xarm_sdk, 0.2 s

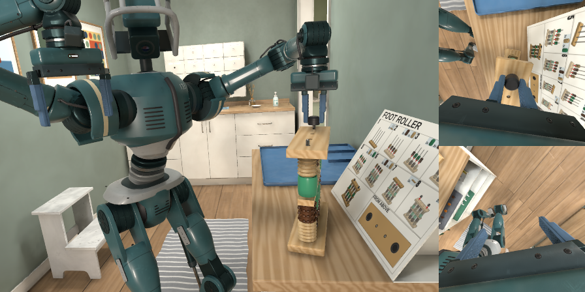R 259 -326 345, 0 0 -100, 0 -100 0, 110. L 505 173 272, 0 0 -100, 96 29 0, 29. Base. Camera 841 -560 408, -66 71 -25, 74 67 -7
right.set_servo_cartesian([259.2, -325.9, 345.5, -180.0, 0.0, 0.0])
right.set_gripper_position(850)
left.set_servo_cartesian([505.4, 172.7, 271.6, 179.9, 0.1, 107.0])
left.set_gripper_position(221)
base.move(0.0, 0.0, 0.0)

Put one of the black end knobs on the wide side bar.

left.set_servo_cartesian([505.5, 173.2, 269.2, 179.9, 0.1, 107.0])
left.set_gripper_position(0)
